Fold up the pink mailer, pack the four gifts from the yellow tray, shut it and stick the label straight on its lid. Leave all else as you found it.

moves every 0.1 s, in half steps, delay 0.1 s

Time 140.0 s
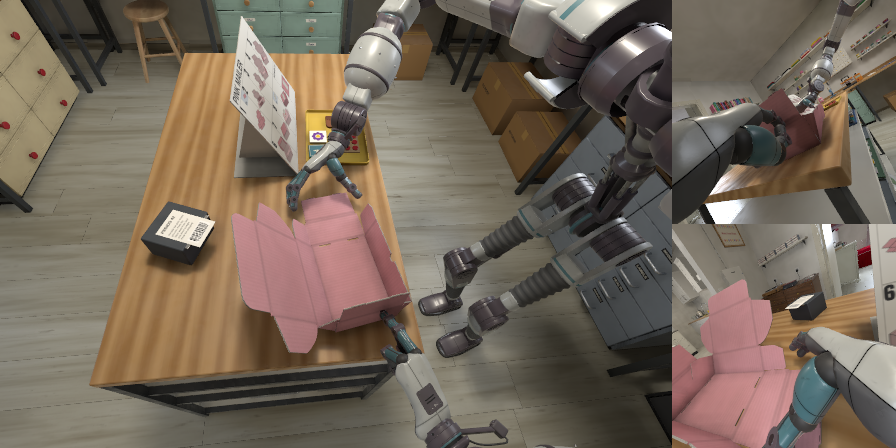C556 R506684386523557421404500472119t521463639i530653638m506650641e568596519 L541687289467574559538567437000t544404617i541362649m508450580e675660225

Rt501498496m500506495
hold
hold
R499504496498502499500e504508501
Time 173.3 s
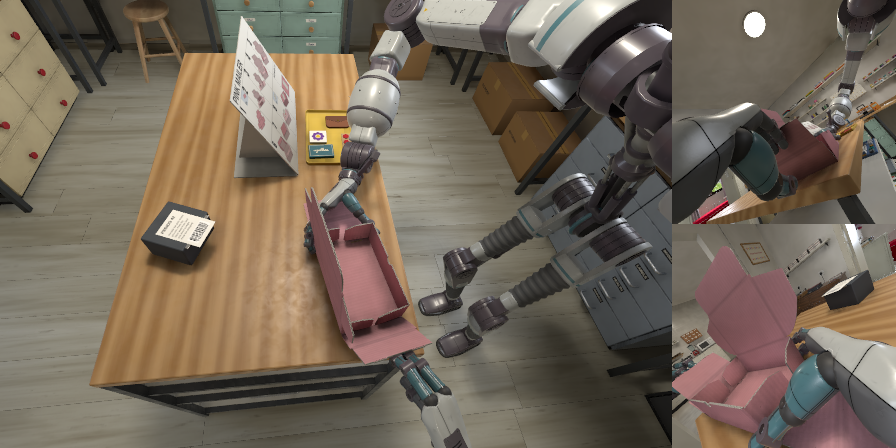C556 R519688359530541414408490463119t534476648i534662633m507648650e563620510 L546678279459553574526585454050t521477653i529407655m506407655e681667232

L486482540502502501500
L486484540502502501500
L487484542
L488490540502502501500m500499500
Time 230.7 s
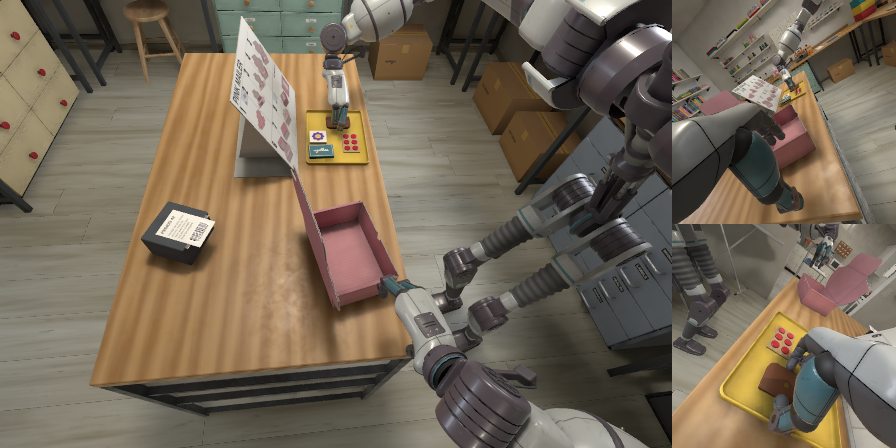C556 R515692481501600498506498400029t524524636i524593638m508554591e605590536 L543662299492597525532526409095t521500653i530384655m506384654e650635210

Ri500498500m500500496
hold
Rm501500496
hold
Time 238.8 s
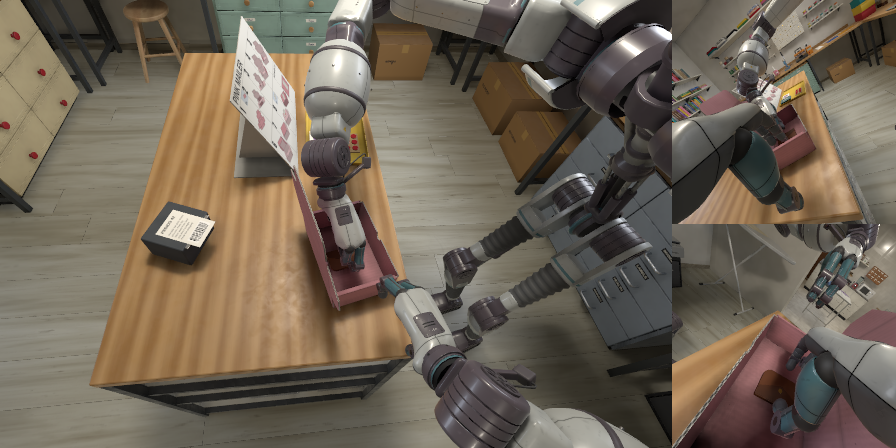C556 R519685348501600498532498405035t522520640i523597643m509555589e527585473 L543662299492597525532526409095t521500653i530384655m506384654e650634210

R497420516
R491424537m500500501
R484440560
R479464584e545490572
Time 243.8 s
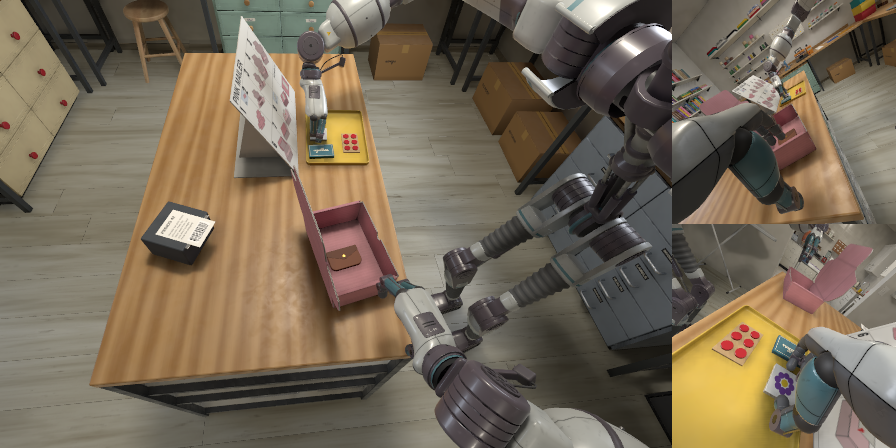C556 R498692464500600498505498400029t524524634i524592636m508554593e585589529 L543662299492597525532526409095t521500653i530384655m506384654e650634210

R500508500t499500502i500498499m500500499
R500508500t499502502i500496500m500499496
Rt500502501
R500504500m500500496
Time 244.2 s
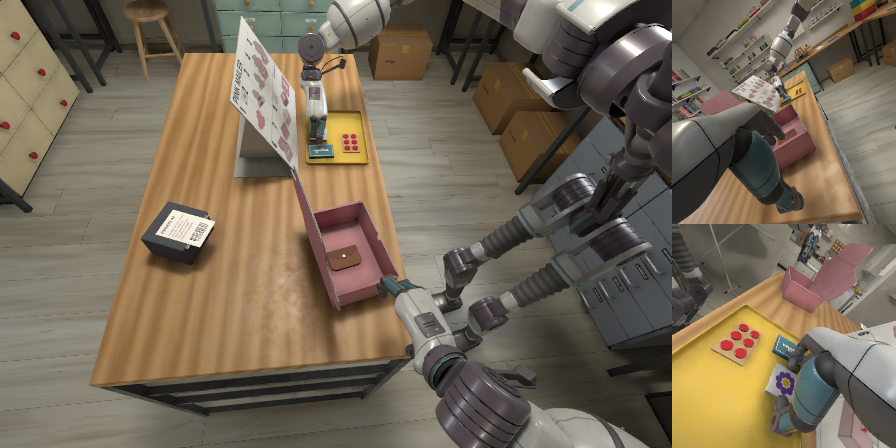C556 R498692464500600497504497400029t524523635i524593635m508554591e585589529 L543662299492597525532526409095t521500653i530384655m506384654e651634210

Rm501500496
Rt500503500m501500496
hold
Rm500501497
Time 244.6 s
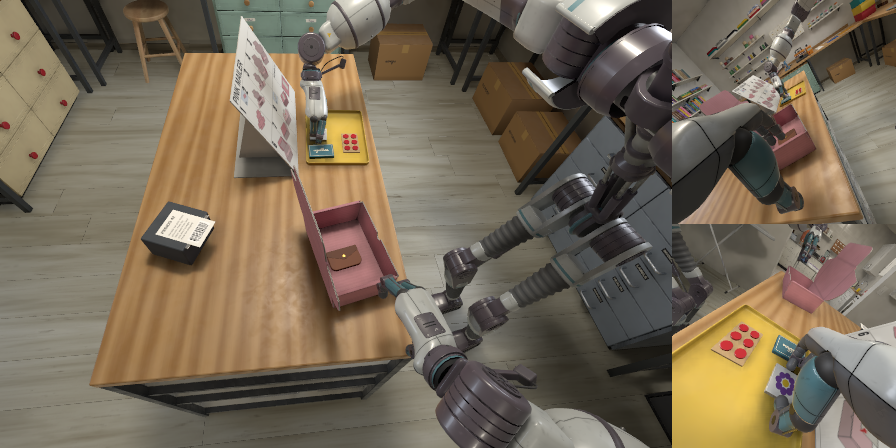C556 R498692464500600497504497400029t524523636i524592636m509554585e585589529 L543662299492597525532526409095t521500653i530384655m506384654e651634210

hold
R499502502
R499498502
R499492502
R500488500
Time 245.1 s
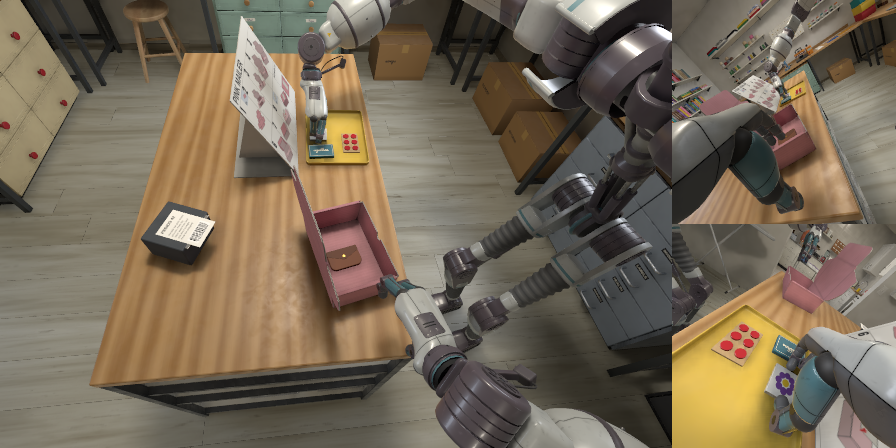C556 R498692464500600498504498400029t524524636i524592636m509555583e585589529 L543662299492597525532526409095t521500653i530384655m506384654e651634210

R500484500
R500482500t500504499i500497499m500500498
R498480501
R498478499m500501497
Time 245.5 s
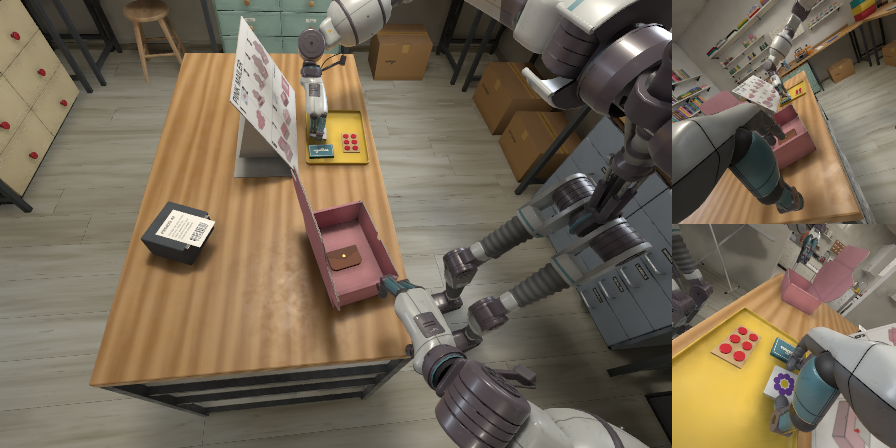C556 R498689464500600497504497400029t524524636i524592636m509555582e586589529 L543662299492597525532526409095t521500653i530384655m506384654e651634210

R498478499
R501480498
R501488498
hold
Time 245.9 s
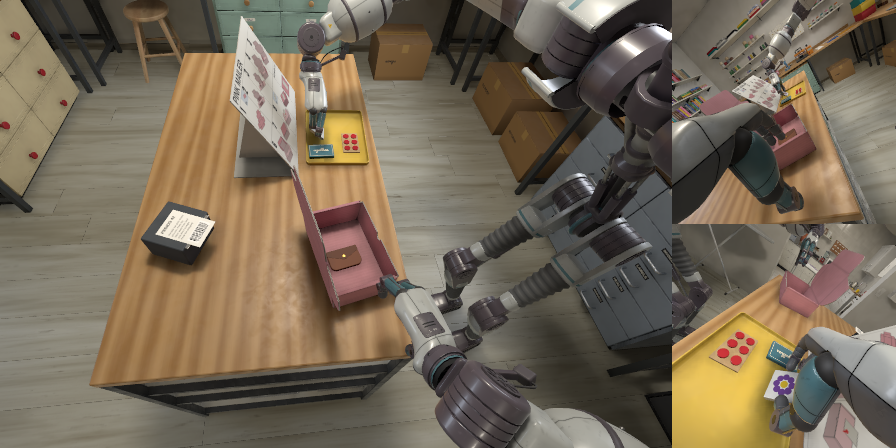C556 R498685464500600497504497400029t524524636i524592636m509556579e587588530 L543662299492597525532526409095t521500653i530384655m506384654e651634210

R500500500
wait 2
R504494495
R506488487
R509476476500498500500
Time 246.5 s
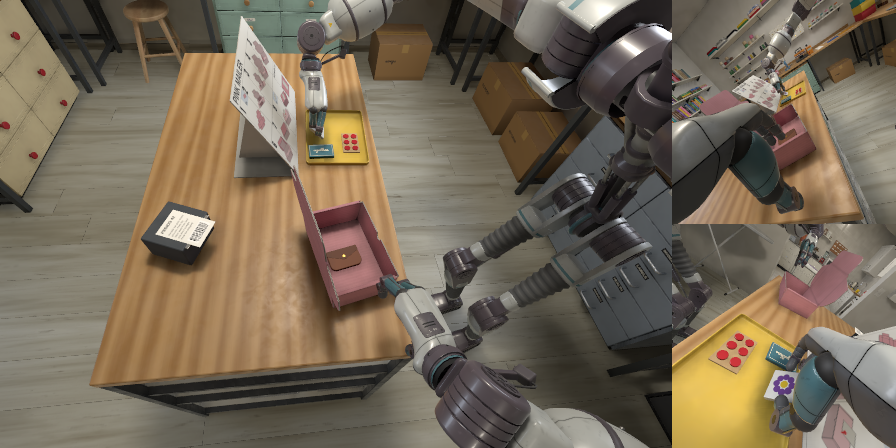C556 R498684464500600497504497400029t524524636i524592636m509556579e588588530 L543662299492597525532526409095t521500653i530384655m506384654e651634210

R513466464500496500500
R517452451500494500500
R518442441500492500500
R520438433500492500500
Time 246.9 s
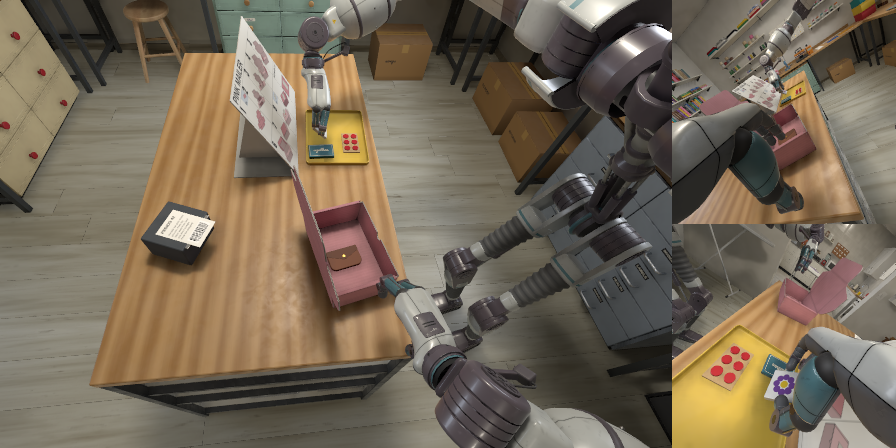C556 R501678457500600497506497400029t524524636i524592636m509556579e589588531 L543662299492597525532526409095t521500653i530384655m506384654e651634210

R520442427501494498500
R520454420501494498500
R517468415500492500500
R514482410498492499500
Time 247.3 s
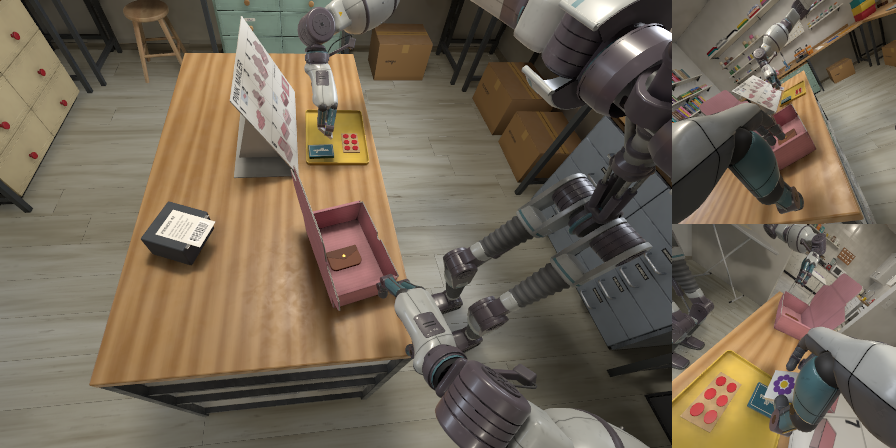C556 R505667443500600498511498401029t524524636i524592636m509556579e587587530 L543662299492597525532526409095t521500653i530384655m506384654e651634210

R515490407498492499500e452492477
R517496403498492499500e445490473
R515498402500494500500
R515500400500494500500
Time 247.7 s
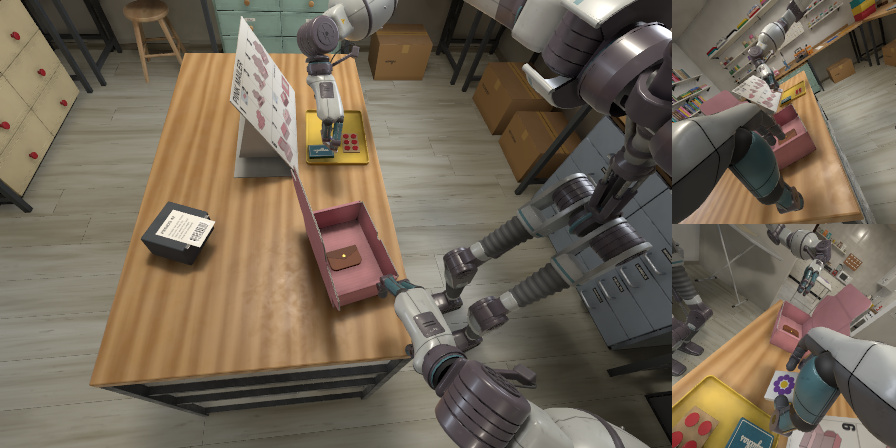C556 R508664424500600498517498401029t524524636i524592636m509556579e578585525 L543662299491597524532526409095t521500653i530384655m506384654e650634210

R511494399498494499500
R513496400498492499500
R513496400498492499500
R514498398499492502500
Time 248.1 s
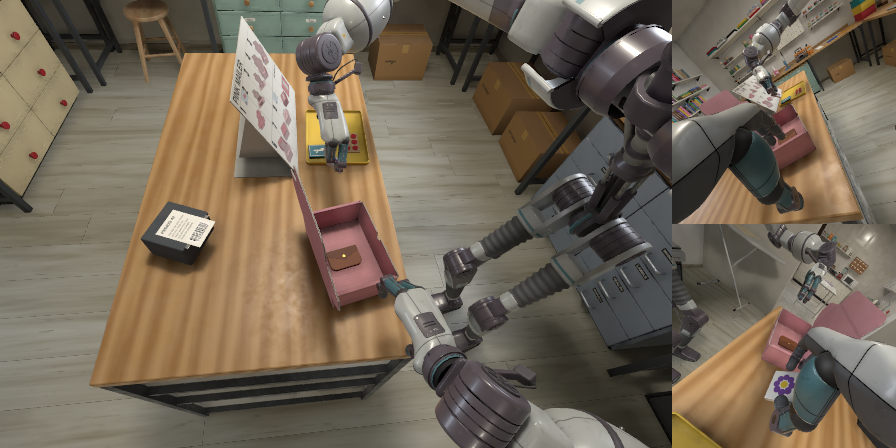C556 R510664404501600499521498402029t524524636i524592636m509556579e565585517 L543662299492597524532526409095t521500653i530384655m506384654e650635210

R515500400499494502500e435490445
R517500403498494501500e436488441
R514496404498494501500
R514496406498494499500
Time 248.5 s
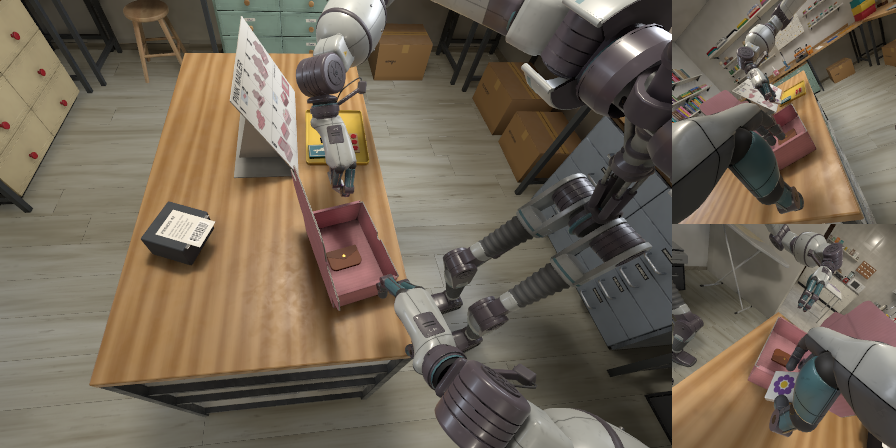C556 R513663384501600499526499403029t524524636i524592636m509556579e551583506 L543662299492597524532526409095t521500653i530384655m506384654e650635210

R512494405500494500500
R511502407500494500500
R511510407
R513522416498496501500
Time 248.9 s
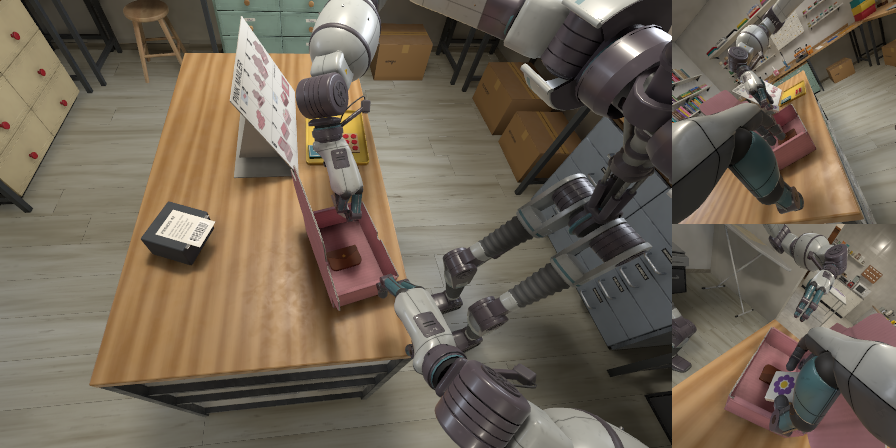C556 R516663365501600499530499405029t524524636i524592636m509556579e539582493 L543662299492597524532526409095t521500653i530384655m506384654e650635210

R515534427e460506438
R511552449
R507564469
R504570487
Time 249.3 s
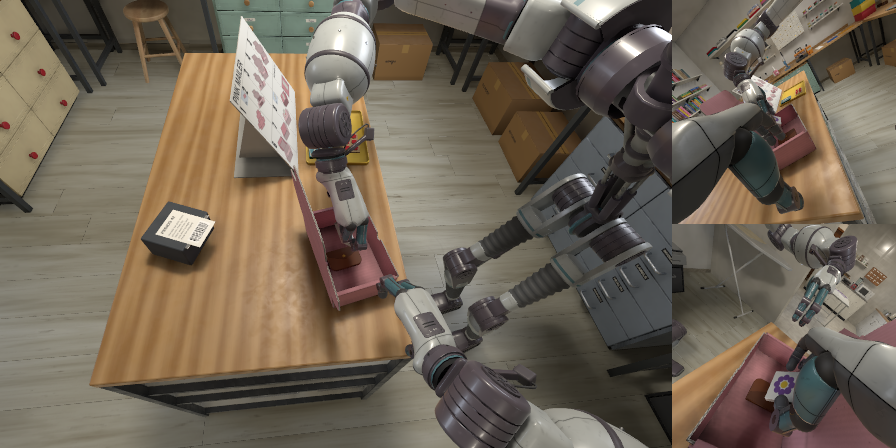C556 R518669350501600499532499405029t524524636i524592636m509556579e530583480 L543662299492597525532526409095t521500653i530384655m506384654e650635210

R502562494
R498544499
R500530500
R499520502
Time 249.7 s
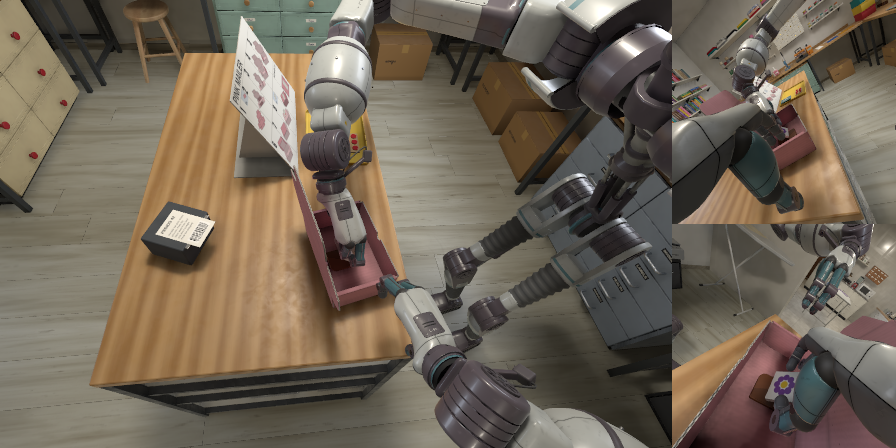C556 R519682348501600498532498405029t524524636i524592636m509556579e528590476 L543662299492597525532526409095t521500653i530384655m506384654e650635210

R501522502
R499524502
R498524499
R496522499
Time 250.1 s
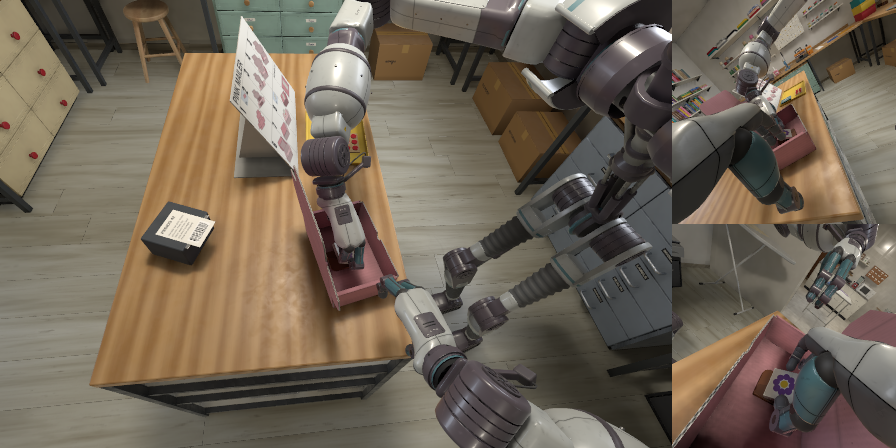C556 R519686348501600498532498405029t524524636i524592636m509556579e528592476 L543662299492597525532526409095t521500653i530384655m506384654e650635210

R498518499t501503497i501496499m500500499
R500516500
R502512501t500498499i500498500m499498514
R502508501t500501500i500496501
